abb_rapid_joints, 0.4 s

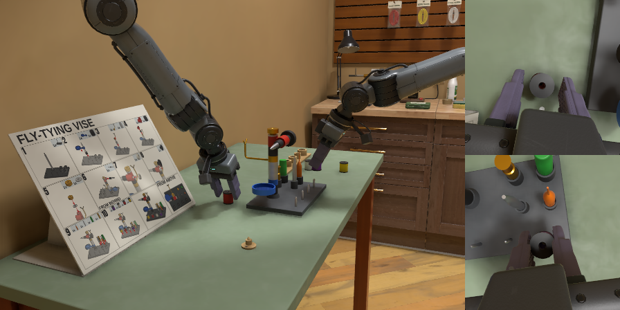R joints -6 31 -59 105 -1 -49 21, 255 -30 89, 32 34 -89, 72 -69 0, 25. L joints 17 57 -88 97 1 -20 45, 265 232 32, 32 -34 -88, -73 -68 0, 44. Torso joints 707. Base. Camera -839 594 424, 92 -32 -24, -33 -94 -3
T_ROB_R: MoveAbsJ [-6.5,31.0,-59.3,105.5,-1.1,-48.9,20.5], vmax, fine, tool0;
T_ROB_R: g_MoveTo 25.3;
T_ROB_L: MoveAbsJ [16.9,56.7,-88.5,96.8,1.3,-19.9,44.9], vmax, fine, tool0;
T_ROB_L: g_MoveTo 43.5;
Set_torso [707.0];
Set_base [0.0,0.0,0.0];

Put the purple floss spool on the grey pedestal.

T_ROB_R: MoveAbsJ [-6.3,29.0,-61.0,102.2,2.5,-47.5,19.0], vmax, fine, tool0;
T_ROB_R: g_MoveTo 20.5;
